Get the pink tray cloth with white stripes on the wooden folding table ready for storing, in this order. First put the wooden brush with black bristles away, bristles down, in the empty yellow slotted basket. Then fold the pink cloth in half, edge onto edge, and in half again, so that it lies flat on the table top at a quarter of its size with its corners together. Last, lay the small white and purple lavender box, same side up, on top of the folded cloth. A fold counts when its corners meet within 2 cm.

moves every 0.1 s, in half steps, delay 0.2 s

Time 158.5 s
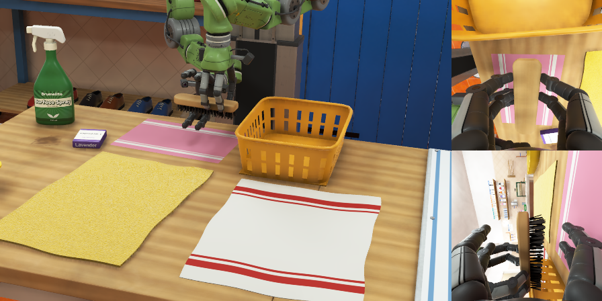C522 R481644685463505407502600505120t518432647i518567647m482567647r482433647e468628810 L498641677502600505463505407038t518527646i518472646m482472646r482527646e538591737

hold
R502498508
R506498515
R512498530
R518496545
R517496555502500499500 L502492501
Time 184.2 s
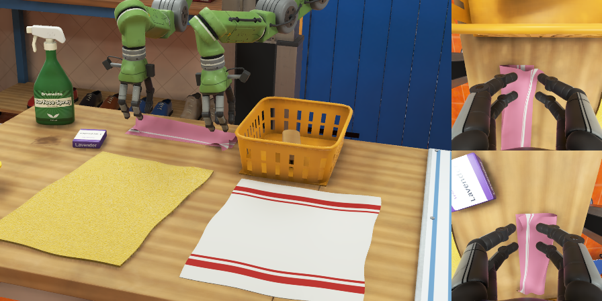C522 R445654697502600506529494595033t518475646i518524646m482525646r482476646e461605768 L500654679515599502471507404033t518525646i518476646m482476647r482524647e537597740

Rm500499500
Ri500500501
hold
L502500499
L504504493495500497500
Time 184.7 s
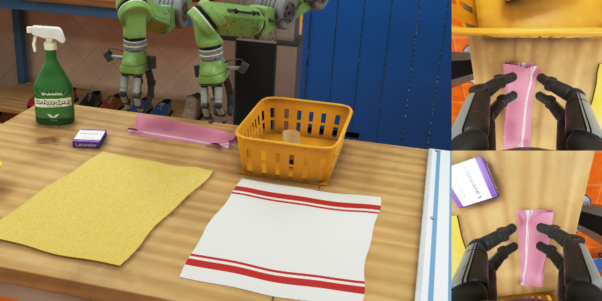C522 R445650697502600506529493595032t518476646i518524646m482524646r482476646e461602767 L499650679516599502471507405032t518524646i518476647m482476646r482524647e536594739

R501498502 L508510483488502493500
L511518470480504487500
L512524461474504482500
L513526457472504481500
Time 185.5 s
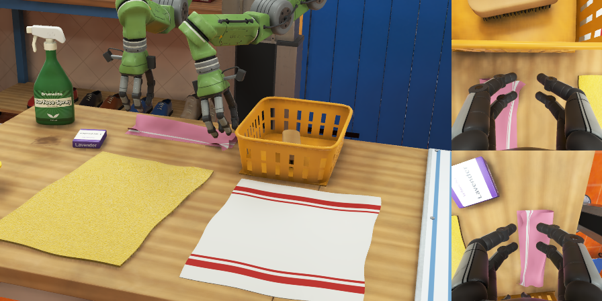C522 R445650697502600506529493595032t518476646i518524647m482524646r482476646e461602767 L503657668530594481468491406032t518524646i518476647m482476646r482524647e533598739

L504524499
L502518501
L502516501
L502510501
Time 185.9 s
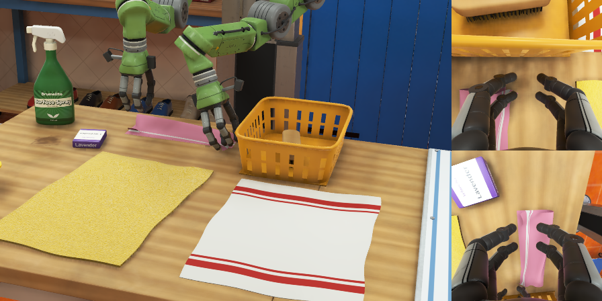C522 R445650697502600506529493595032t518476646i518524647m482524646r482476646e461602767 L504663665535590474466486407032t518524646i518476647m482476646r482524647e532601740

L503506503
L509506504
L515506502
L521504502m500499501
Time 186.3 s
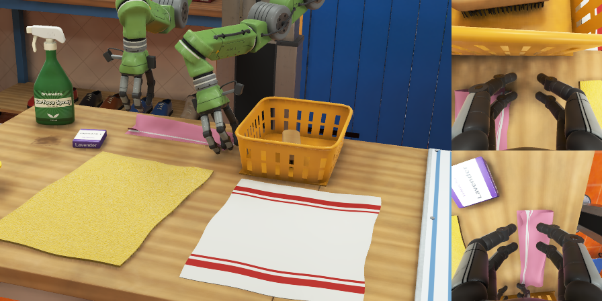C522 R445650697502600506529493595032t518476646i518524647m482524646r482476646e461602767 L504665664534590474466486407032t518524646i518476647m482476646r482524647e532602740

L524504504
L525504508m500496502
L523502510
L521502515m500494503
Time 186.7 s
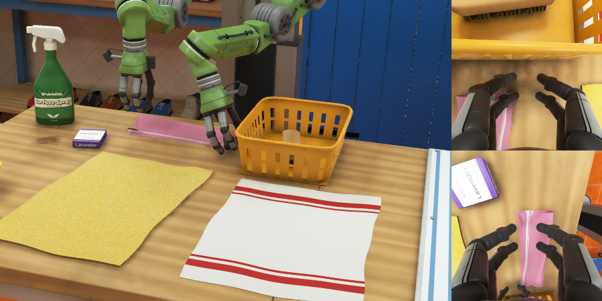C522 R445650697502600506529493595032t518476646i518524647m482524646r482476646e461602767 L507665665534590474466486407032t518524646i518476647m482480645r482524647e534603741

L515502517m500493503
L510500514m500493502
L506496509m500492502
L502484506m500491502
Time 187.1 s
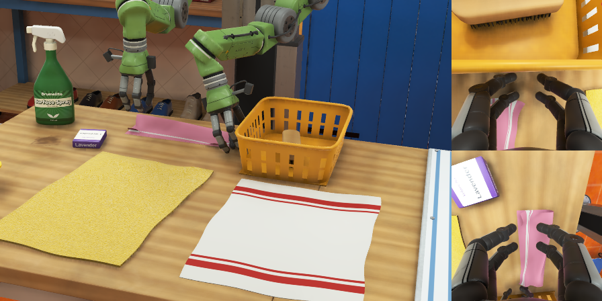C522 R445650697502600506529493595032t518476646i518524647m482524646r482476646e461602767 L510665667534590474466486407032t518524646i518476647m482480646r482524647e537604743

L496470507
L485452512m500500499
L477446515m500504499
L482460511
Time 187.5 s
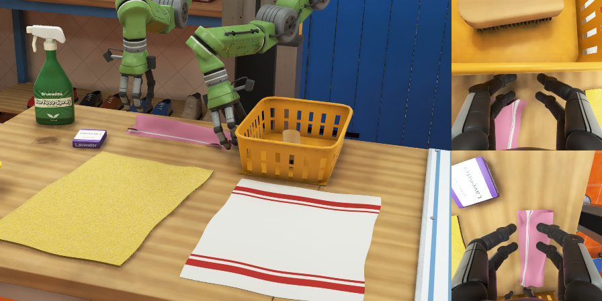C522 R445650697502600506529493595032t518476646i518524647m482524646r482476646e461602767 L510662668534590474466486407032t518524646i518476647m482472648r482524647e538604744

L493484506
hold
hold
L501500512504500505500
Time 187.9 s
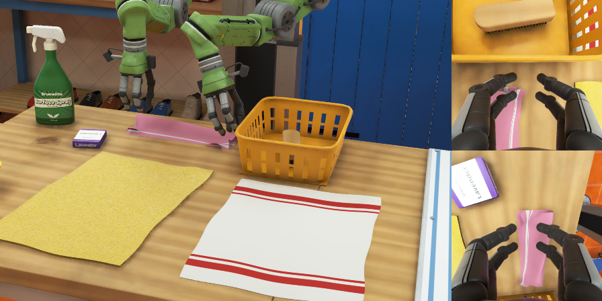C522 R445650697502600506529493595032t518476646i518524647m482524646r482476646e461602767 L507654670534590474466486407032t518524646i518476647m482475647r482524647e536601745

L501502525509498512500
L498502540513498517500
L497504551518498522500
L496506555519498526500
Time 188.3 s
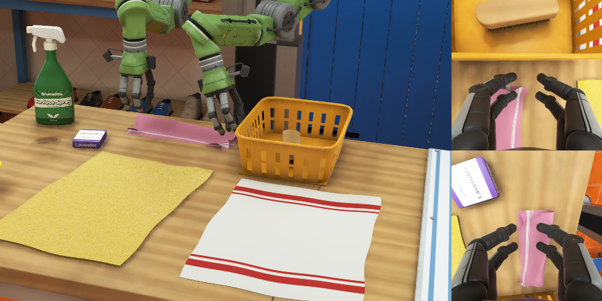C522 R445650697502600506529493595032t518476646i518524647m482524646r482476646e461602767 L506655672531592476467487407032t518524646i518476647m482475647r482524647e537601745

L498506554521496525500
L498508552521496523500
L498512546518496520500
L499524534512498513500
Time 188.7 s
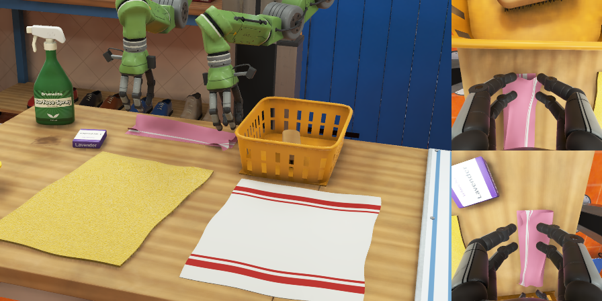C522 R445650697502600506529493595032t518476646i518524647m482524646r482476646e461602767 L505656683516598489470494405032t518524646i518476647m482475647r482524647e543604750

L501532520506500509500
L503534510503500503500
L502532506
L501524502
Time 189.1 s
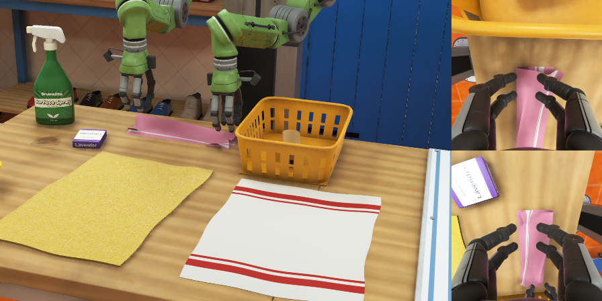C522 R445650697502600506529493595032t518476646i518524647m482524646r482476646e461602767 L504661690505600498471500404032t518524646i518476647m482475647r482524647e547607753

L501516502
hold
hold
hold
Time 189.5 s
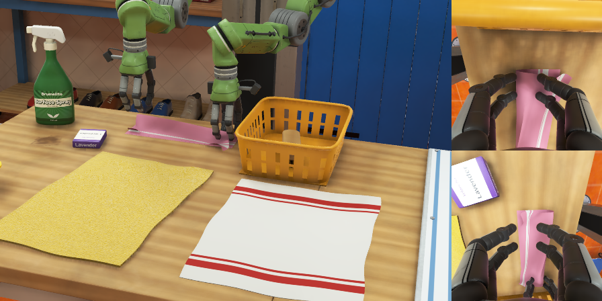C522 R445650697502600506529493595032t518476646i518524647m482524646r482476646e461602767 L504666690505600499472500404032t518524646i518476647m482475647r482524647e547609753

L503498503t500498500i500502500m500503499r500498500
L504500507t500495500i500505500m500506499r500495500
L503500510m500506500
L503500510t500495500i500505500m500505500r500495500
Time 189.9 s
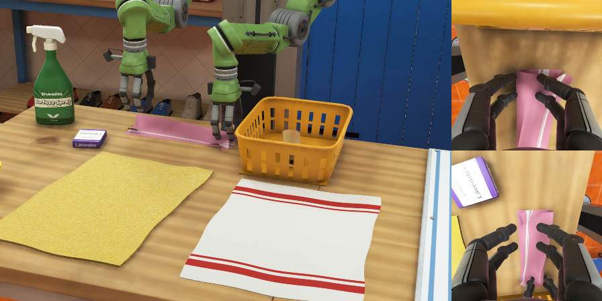C522 R445650697502600506529493595032t518476646i518524647m482524646r482476646e461602767 L505666690505600499472500404030t518523646i518477647m482477647r482523647e547609753

L502498508t500495500i500505500m500505500r500495500
L502498508t500495500i500505500m500505500r500495500
L503498510t500495500i500505500m500505500r500495500
L505500509t500495500i500505500m500505500r500495500
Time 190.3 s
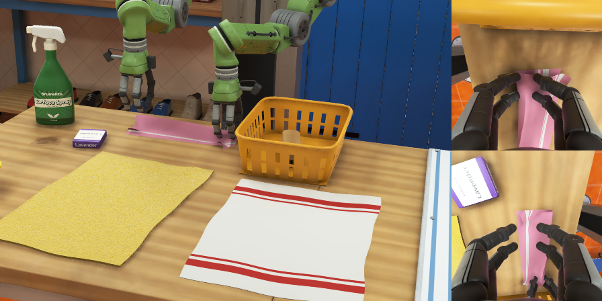C522 R445650697502600506529493595032t518476646i518524647m482524646r482476646e461602767 L505666692505600499472500404017t518516646i518483647m482483647r482517647e548609755

L505500509t500495500i500505500m500505500r500495500
L502500508t500495500i500505500m500505500r500495500
L503498510t500495500i500505500m500505500r500495500
L503500510t500495500i500505500m500505500r500495500
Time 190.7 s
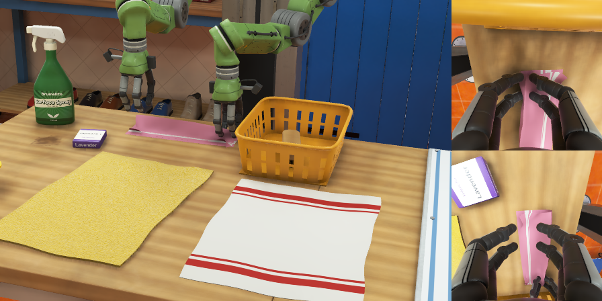C522 R445650697502600506529493595032t518476646i518524647m482524646r482476646e461602767 L505667693505600499472500404005t518510646i518488647m482489647r482511647e549609756

Lt500495500i500505500m500505500r500495500
Lt500494500i500506500m500506500r500494500
L504496505t500493499i500508499m500507499r500493499
L505496511t500496498i500505498m500505498r500496498
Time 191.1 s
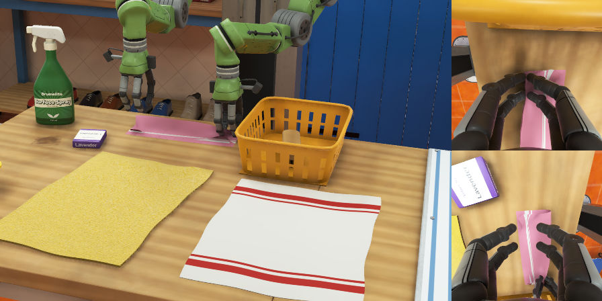C522 R445650697502600506529493595032t518476646i518524647m482524646r482476646e461602767 L506667695505600499472500404000t518506648i518491648m482492648r482508648e549610757

L504496515t500486493i500519491m500518491r500482491
L504496515t500478488i500530483m500529483r500471483
L505498511t500472484i500537476m500536476r500463476
hold
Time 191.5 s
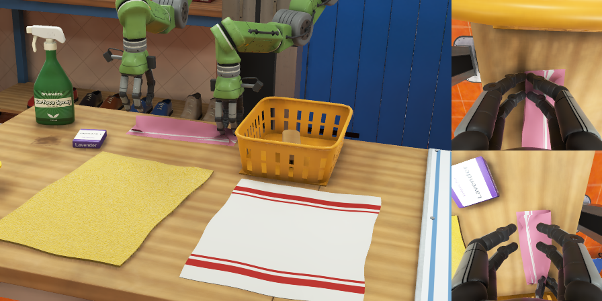C522 R445650697502600506529493595032t518476646i518524647m482524646r482476646e461602767 L506666697505600499472500404000t518506648i518491648m482493648r482508648e550610758

Lr500464477
hold
L501502504
hold
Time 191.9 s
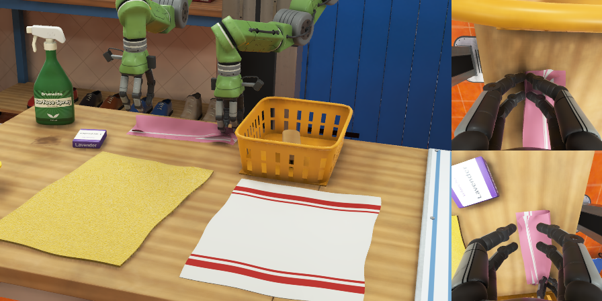C522 R445650697502600506529493595032t518476646i518524647m482524646r482476646e461602767 L507666697505600498471500404000t518505648i518491648m482493648r482507648e550610759

hold
hold
hold
Lt501474484
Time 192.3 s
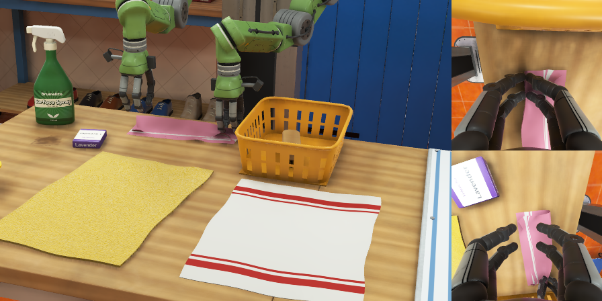C522 R445650697502600506529493595032t518476646i518524647m482524646r482476646e461602767 L506666697505600498471500404000t518504648i518491648m482493648r482507648e550610759

hold
hold
hold
hold
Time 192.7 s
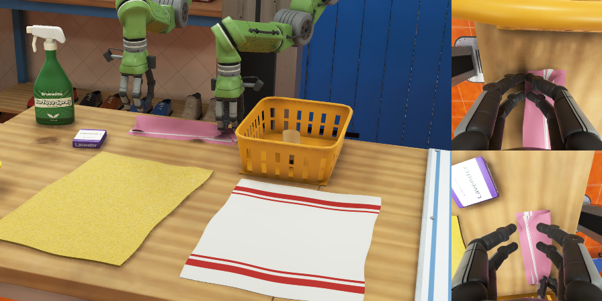C522 R445650697502600506529493595032t518476646i518524647m482524646r482476646e461602767 L507666697505600499472500404000t518504648i518491648m482493648r482507648e550610759

hold
hold
Lt501478486i500534479m500533479r500468480
Lt501495494i500515490m500514490r500487491
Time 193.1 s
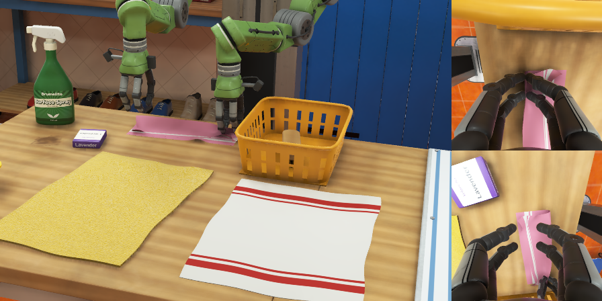C522 R445650697502600506529493595032t518476646i518524647m482524646r482476646e461602767 L507666697505600499472500404000t518504648i518491648m482493648r482507648e550610759

Lt501517499i500490498m500488498r500513499
Lt500523500i500478499m500477499r500524500
Lt500527500i500474500m500474500r500527500
Lt500514500i500484500m500484500r500516500
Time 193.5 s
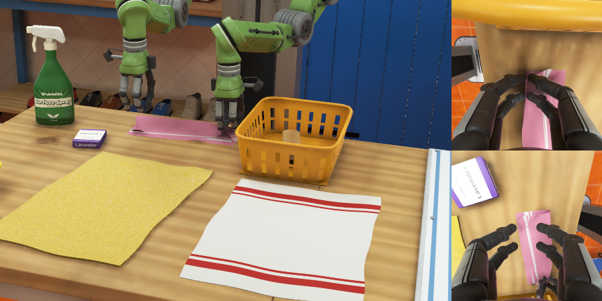C522 R445650697502600506529493595032t518476646i518524647m482524646r482476646e461602767 L507666697505600499472500404007t519513646i518489645m482489645r482510645e550610759

Lt500504500i500494500m500494500r500506500
hold
L501498502
L501494502t500497500i500504500m500504500r500496500
L501488504t500494498i500509498m500509498r500491498
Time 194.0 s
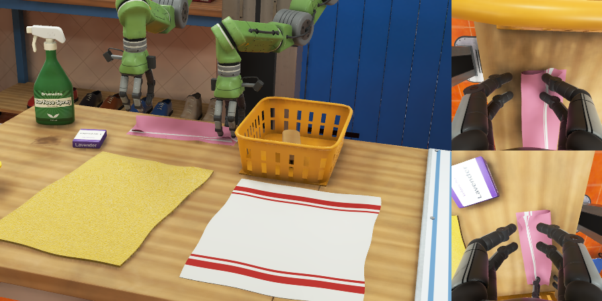C522 R445650697502600506529493595032t518476646i518524647m482524646r482476646e461602767 L507666697505600499472500404047t518532647i518468646m482468646r482532647e550610759

L501480504t500501500i500499500m500501500r500501500
L500468506t500502500i500497500m500497500r500503500
L497454511
L496448516
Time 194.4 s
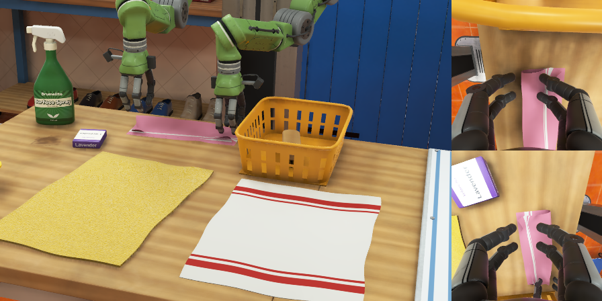C522 R445650697502600506529493595032t518476646i518524647m482524646r482476646e461602767 L507664698505600499472500404038t518528646i518474646m482474646r482526646e551609759

L498456515
L499472511
L500488506
hold
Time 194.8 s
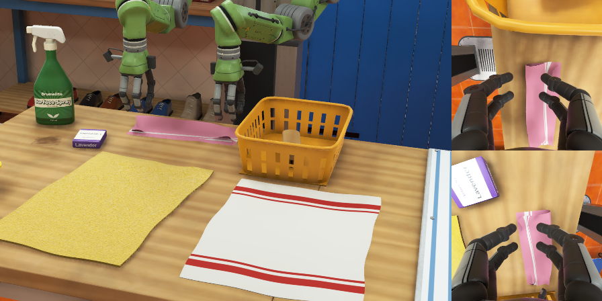C522 R445650697502600506529493595032t518476646i518524647m482524646r482476646e461602767 L506655700505600498472500404045t518530646i518469646m482469646r482531646e551606760

hold
R511500501500514500500t500497500i500502499m500502500r500498500 L502498506496500501500
R521502501501530502500t500492500i500508499m500508500r500492500 L503496512491500505500e516504522
R537502500499552502500t500487500i500513500m500513500r500487500 L508494521481500507500e530508542
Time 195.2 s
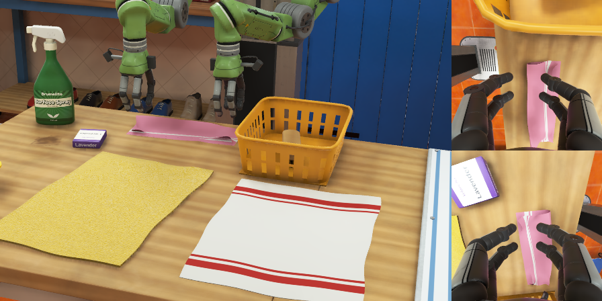C522 R445650697502600506529493595032t518476646i518524647m482524646r482476646e461602767 L506653700505600499472500404045t518530646i518469646m482469646r482531646e550605760

R548504501497568505500t500484500i500517500m500517500r500483500e516516506 L511494526475500509500e539518554
R556506501499578502500t500483500i500518500m500518500r500482500 L510494530472500510500
R558504499499580502500t500482500i500519500m500519500r500481500 L511492532470502512500
R558506499499580502500t500482500i500519500m500519500r500481500 L510492530470502512500
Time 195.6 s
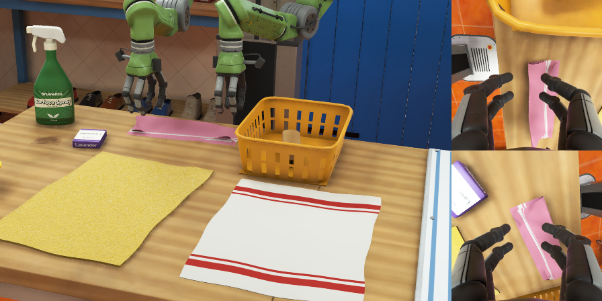C522 R452651697502600505559495581057t518463646i518536647m482536647r482464647e464605768 L507652703501599487472488405045t518530646i518469646m482469646r482531646e556607768

R558508499497580505500t500485500i500519500m500518500r500482500 L510494530470500512500
R555506497497582503500t500483500i500518500m500518500r500482500 L508494531470500512500
R556508499497580503500t500488501i500514500m500514500r500485500 L507496533470502512500
R550516501499570502500 L502502539468502511500
